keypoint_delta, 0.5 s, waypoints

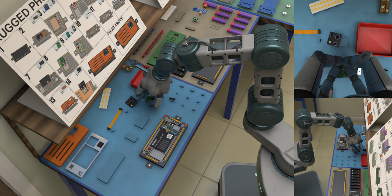R -72 1010 742, -31 94 15, 91 25 34, 14, tips 0 -12 154, 11 0 153, 0 21 157, -25 0 158. Base. Camera 1061, -6 81 58, 100 8 0

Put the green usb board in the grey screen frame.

R510485330516503513492496500t500500500i498500499m500488495r514500494 B500500500
